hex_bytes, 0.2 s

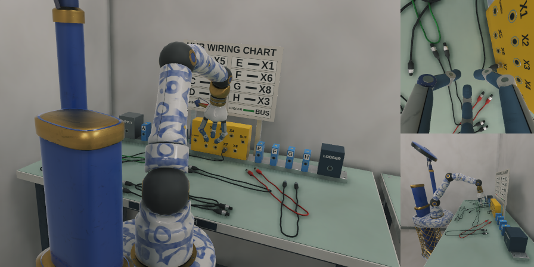R 70 411 1229, -6 97 22, 92 -3 38, 27, tips 0 -21 146, 18 11 146, -18 11 146. Base. Camera 545, 2 31 95, 100 -6 0

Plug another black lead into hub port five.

7806D790E9338393DFCF8800800800800800800800800800800800800
